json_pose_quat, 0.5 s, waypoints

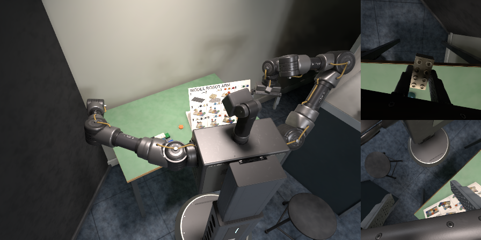R 262 -216 1171, -20 6 -98, 30 95 0, 110. L 489 620 819, 1 0 -100, 99 10 1, 30. Base. Camera -469 360 2022, 64 -14 -76, -20 -98 1
{"right": {"position": [0.262, -0.216, 1.171], "rotation": [0.106, -0.150, -0.983, -0.016], "gripper": 0.110}, "left": {"position": [0.489, 0.620, 0.819], "rotation": [0.005, 0.669, 0.743, 0.001], "gripper": 0.030}, "base": [0.000, 0.000, 0.000]}

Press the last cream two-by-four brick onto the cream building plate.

{"right": {"position": [0.265, -0.217, 1.169], "rotation": [0.108, -0.150, -0.983, -0.016]}, "left": {"position": [0.493, 0.619, 0.817], "rotation": [0.000, 0.669, 0.743, 0.001], "gripper": 0.000}, "base": [0.000, 0.000, -0.099]}
